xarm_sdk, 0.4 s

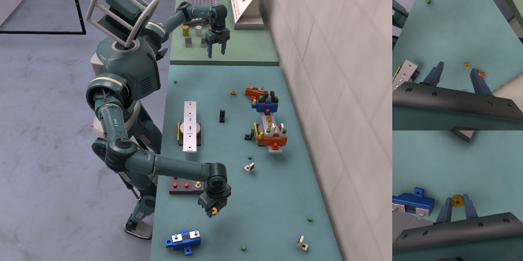R 500 -434 70, 0 -1 -100, 59 81 -1, 27. L 342 339 229, 1 0 -100, 74 68 0, 64. Base. Camera 581 -1073 1110, -16 69 -70, 97 24 2
right.set_servo_cartesian([499.9, -434.2, 70.4, -179.7, 0.4, 143.8])
right.set_gripper_position(207)
left.set_servo_cartesian([341.8, 339.3, 228.8, 179.8, 0.4, 132.5])
left.set_gripper_position(496)
base.move(0.0, 0.0, 0.0)

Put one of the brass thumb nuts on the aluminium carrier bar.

right.set_servo_cartesian([450.7, -333.0, 91.6, -180.0, -0.2, 171.6])
right.set_gripper_position(0)
left.set_servo_cartesian([341.9, 339.3, 229.0, 179.8, 0.5, 132.5])
base.move(0.0, -0.2, 0.0)
